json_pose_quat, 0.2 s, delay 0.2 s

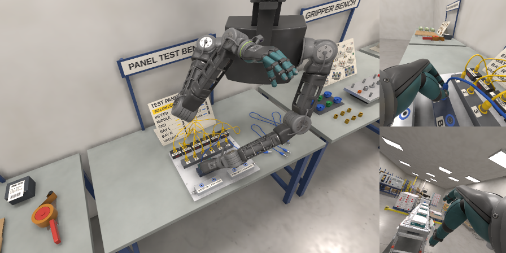R 439 58 738, 47 60 -65, 63 28 72, 96, tips 15 -12 123, 21 106 124, 4 106 125, -13 107 122. L 309 -246 84, -48 -44 -76, -64 77 -4, 3, tips 16 -34 124, 16 -58 126, 7 -45 62, -10 -44 56. Base. Camera 1067 -33 1109, -70 -24 -68, -25 97 -9
{"right": {"position": [0.439, 0.058, 0.738], "rotation": [0.073, 0.432, 0.798, 0.414], "gripper": 0.096, "thumb": [0.015, -0.012, 0.123], "index": [0.021, 0.106, 0.124], "middle": [0.004, 0.106, 0.125], "ring": [-0.013, 0.107, 0.122]}, "left": {"position": [0.309, -0.246, 0.084], "rotation": [0.322, 0.312, -0.883, 0.138], "gripper": 0.003, "thumb": [0.016, -0.034, 0.124], "index": [0.016, -0.058, 0.126], "middle": [0.007, -0.045, 0.062], "ring": [-0.010, -0.044, 0.056]}, "base": [0.000, 0.000, 0.000]}

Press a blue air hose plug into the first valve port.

{"right": {"position": [0.439, 0.059, 0.738]}, "left": {"position": [0.311, -0.245, 0.075], "rotation": [0.324, 0.309, -0.882, 0.148], "gripper": 0.000, "thumb": [0.017, -0.049, 0.119], "index": [0.019, -0.043, 0.120], "middle": [0.007, -0.045, 0.063]}}
